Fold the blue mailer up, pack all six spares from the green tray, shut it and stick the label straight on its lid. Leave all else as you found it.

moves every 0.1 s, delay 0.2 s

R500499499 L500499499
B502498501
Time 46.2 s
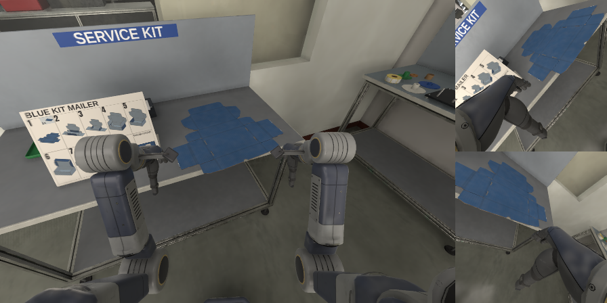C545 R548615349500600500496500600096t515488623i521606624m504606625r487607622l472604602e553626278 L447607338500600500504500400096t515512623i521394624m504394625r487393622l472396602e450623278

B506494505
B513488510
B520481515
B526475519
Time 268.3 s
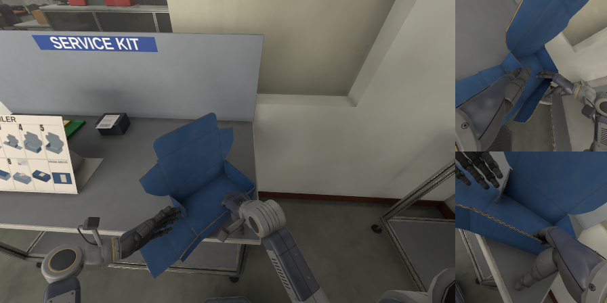C545 R503650325498600504451495587096t515487623i521605624m504606625r487607622l472603603e552633241 L462628298597522487497460408030t555396574i527357597m505346601r483355597l461379588e440626211

Rm500502501 L489501466500500499500
L497502466501500499500
L506503467501501499500
L513503468
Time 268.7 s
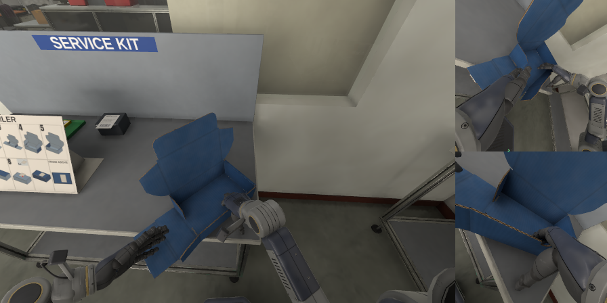C545 R503650325498600504451495587096t515487623i521605624m504606625r487607622l472603603e552633241 L455628283597521488496462408030t555396574i527357596m505346602r483355597l461379588e442619198

L518502470500501499500
L523502473e529472480
L527502477e531472484
L527501490500500500500
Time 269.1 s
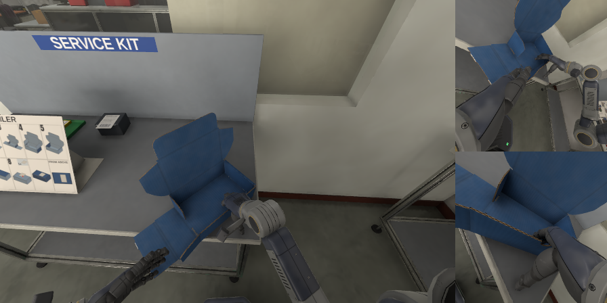C545 R503650325499600504451495587096t515487623i521605624m504607625r487607622l472603603e552633241 L460629268597520487495463407030t555396574i527357596m505346602r483355597l461379588e451607186

Rm501501501 L524501505
L516502517
L505502523
L494501524
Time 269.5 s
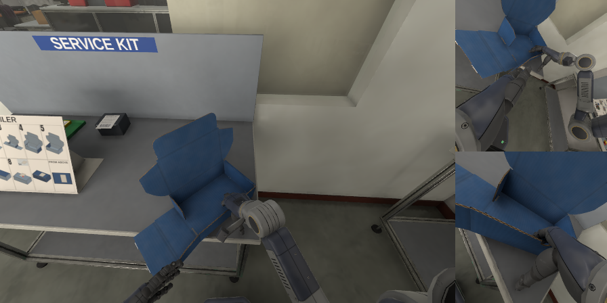C545 R503650325498600504451495587096t515487623i521605624m504607625r487607622l472603603e552633241 L471630263597520487495463407030t555396574i527357596m505346602r483355597l461379588e460598181

Rm500500501 L487500522e481522513
L485499523e478523516
L485500525500501500500e481525521
L489500527500502500500i500499500
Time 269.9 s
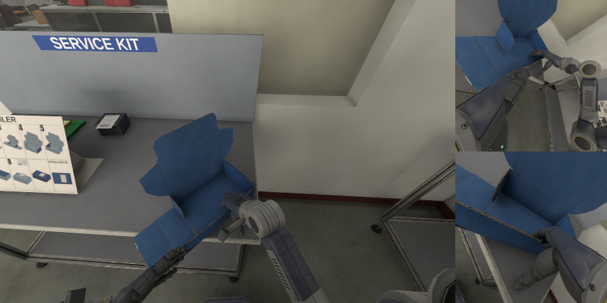C545 R503650325499600504452495587096t515487623i521605624m504607625r487607622l472603603e552633241 L470630272597520487495463407029t555396574i527357597m505347602r483355597l461379587e455607186

Rt500501500 L493499527500503500500
Rm500500501 L499498527500503501500
L505498527500504500500
L512499525500506500500
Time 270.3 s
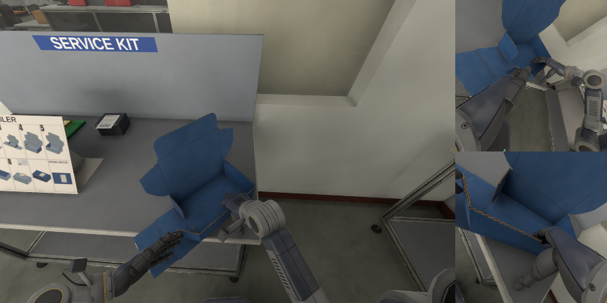C545 R503650325499600504452496587096t515487623i521605624m504607625r487607622l472603603e552633241 L466630282597520484492463407029t555396574i527356597m504347603r483355597l461378587e447618197

L517499522500507500500m501499498
Rm500500501 L520500516500507500500m501499498
L520501510500507501500
Rm500500501 L517501505500505501500m501500500
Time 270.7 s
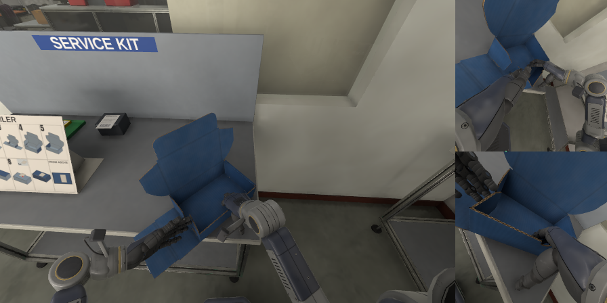C545 R503650325499600504452496587096t515488623i521605624m504607625r487607622l472603603e552633241 L470629292595519475484463409030t555396574i527356597m504347602r483355597l461378587e444626210

L514501502500503500500m501499499l499498497
L508500501l499498498
Rm500500502 L503500501m500500501
Ll500498497
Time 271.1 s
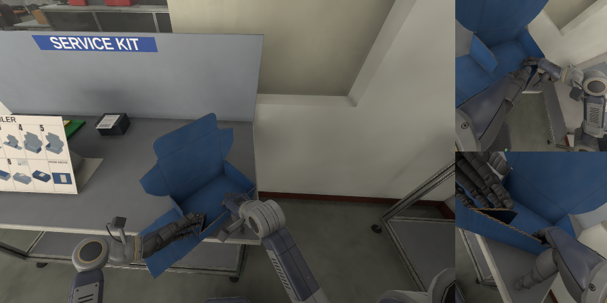C545 R503650325499600504451496587096t515488623i521605624m504607625r487607622l472603603e552633241 L478629295593520468477463410030t555396574i527356597m504346600r483355597l461378587e442628214

Lm500502502
L500501500500501500500m500501501l500501500
Lm500501502l500501501
L500500501
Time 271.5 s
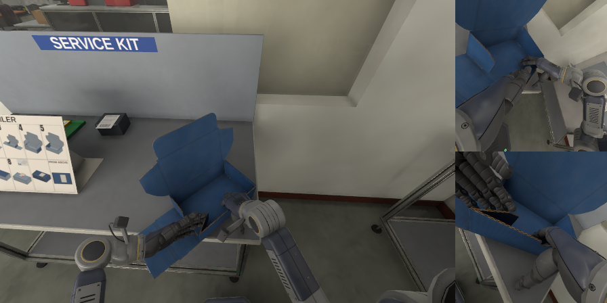C545 R503650325499600504451496587096t515488623i521605624m504607625r487607622l472603603e552633241 L478629295593520468477463410030t555396574i527356597m504345601r483355597l460376584e442628214

Rm500500502
Lm500501501
hold
Lm500501501
Rm500500501 Lm500500499
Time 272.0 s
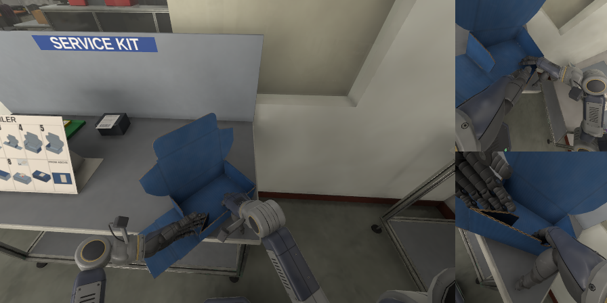C545 R503650325498600504451495587096t515488623i521605624m504606625r487607622l472603603e552633241 L478629295592520467476463410030t555396574i527356597m504346602r483355597l460377585e442628214

Lm500501500
Lm500502501
Lm500502502
hold
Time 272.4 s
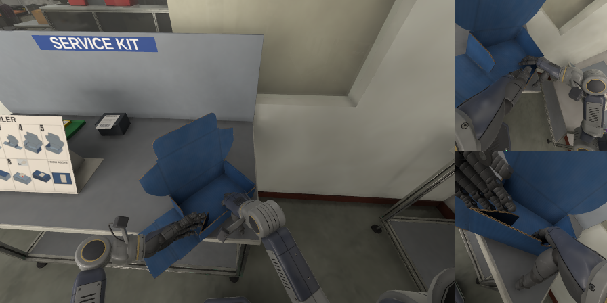C545 R503650325498600504451495587096t515488623i521605624m504606625r487607622l472603603e552633241 L478629295592520467476463410030t555396574i527356597m504346601r483355597l460377585e442628214

Lm500501501
Lm500501502
hold
hold
Lm500502502
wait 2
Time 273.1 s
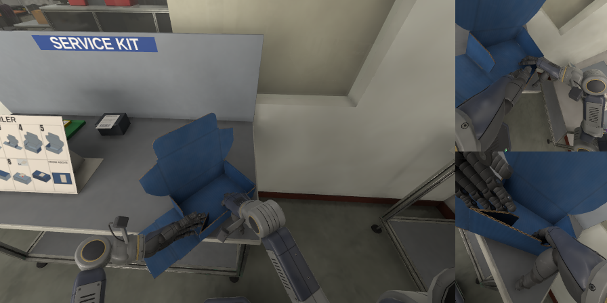C545 R503650325498600504451495587096t515488623i521605624m504606625r487607622l472603603e552633241 L478629295592520467476463410030t555396574i527356597m504347602r483355597l460377585e442628214

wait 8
Lm500500501
hold
hold
L494500501500499500500m500502502
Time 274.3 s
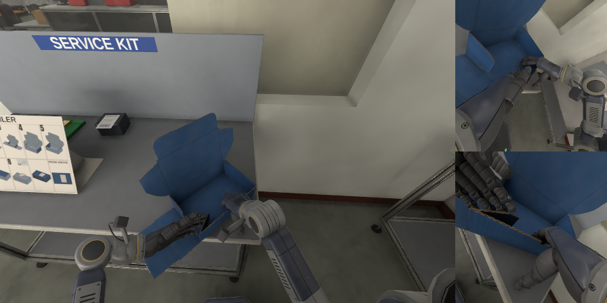C545 R503650325498600504451495587096t515488623i521605624m504606625r487607622l472603603e552633241 L478629295592520467476463410029t555396574i527356597m504347602r483355597l460377585e442628214

L487499500500498500500m500503503
L481498497500498500500m500502502
L477497494501498500500m500499499
L475497493502499501500m500498497
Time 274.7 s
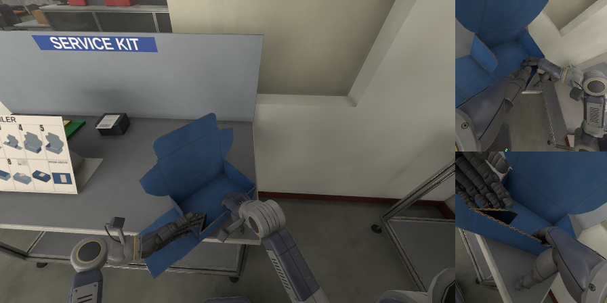C545 R503650325498600504451495587096t515488623i521605624m504606625r487607622l472603603e552633241 L476629295593520469478463410029t555396574i527356597m504348604r483355597l460377585e443628214

L475497493504499501500
Rm500500501 L476497493508499503500
L476497492511500504500e499500498
L477497493513501505500e494499497
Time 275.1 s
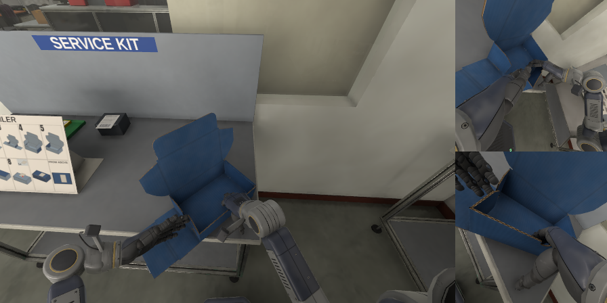C545 R503650325498600504451495587096t515488623i521605624m504606625r487607622l472603603e552633241 L465628291593522472481466408029t555396574i527356597m504347603r483355597l460377585e445628215

L478497494515501506500e494499496
L479498495516501506500e494497494
L481500495516501506500e493496492
L482501496515501506500e492496491
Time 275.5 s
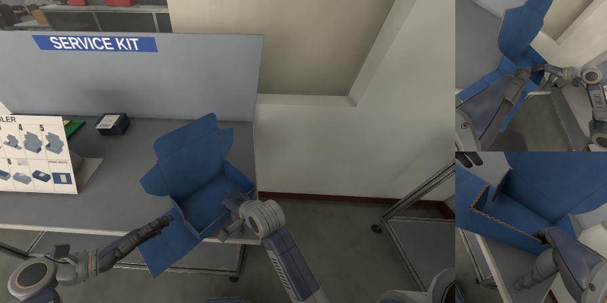C545 R503650325498600504451495587096t515488623i521605624m504606625r487607622l472603603e552633241 L454626288591535478483484403029t555396574i527356597m504347602r483355597l460377585e444628213

L483502497515501506500e491495490
L483503498516501506500e491494489
L482504498516500506500e491494489
L483504497515500506500e492493489
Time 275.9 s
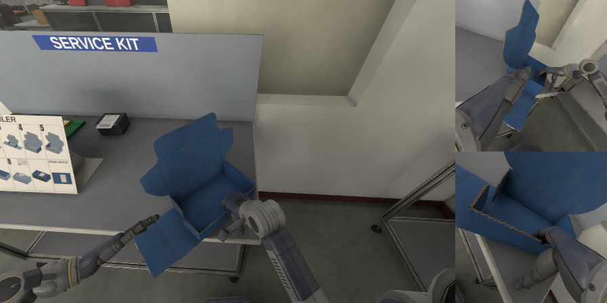C545 R503650325499600504451496587096t515488623i521605624m504607625r487607622l472603603e552633241 L446627286587548487482506402029t555396574i527356597m504347602r483355597l460377585e440626210

L484505497515501507500e492493489
L485506497515501507500e493493490
L485506497516500506500e498497495
L486509496516500506500
